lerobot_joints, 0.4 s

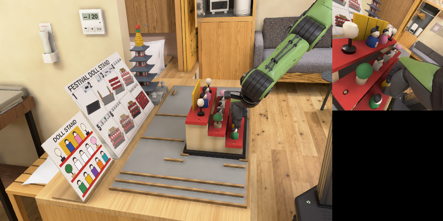R joints 34 36 36 -102 138, 384 -572 83, 1 -10 -100, -96 -26 2, 10, tips 15 29 125, 15 64 125, 7 44 69, -11 41 60. Torso joints 915. Base. Camera 1283 -533 592, -85 -27 -45, -27 96 -7
{"j1.pos": 33.9, "j2.pos": 35.6, "j3.pos": 36.2, "j4.pos": -102.4, "j5.pos": 137.8, "grip.pos": 10, "thumb_x.pos": 14.8, "thumb_y.pos": 29.5, "thumb_z.pos": 124.6, "index_x.pos": 15.0, "index_y.pos": 64.3, "index_z.pos": 125.5, "middle_x.pos": 6.7, "middle_y.pos": 44.0, "middle_z.pos": 68.6, "ring_x.pos": -10.5, "ring_y.pos": 41.2, "ring_z.pos": 60.3, "t1.pos": 914.6, "forward.pos": 0.0, "left.pos": 0.0, "turn_left.pos": 0.0}

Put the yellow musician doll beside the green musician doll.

{"j1.pos": 33.9, "j2.pos": 35.5, "j3.pos": 35.9, "j4.pos": -101.8, "j5.pos": 137.7, "grip.pos": 11, "thumb_x.pos": 14.8, "thumb_y.pos": 27.9, "thumb_z.pos": 124.6, "index_x.pos": 15.0, "index_y.pos": 64.8, "index_z.pos": 125.5, "middle_x.pos": 6.6, "middle_y.pos": 43.9, "middle_z.pos": 68.8, "ring_x.pos": -10.1, "ring_y.pos": 40.7, "ring_z.pos": 60.6, "t1.pos": 914.6, "forward.pos": 0.0, "left.pos": 0.0, "turn_left.pos": 0.0}
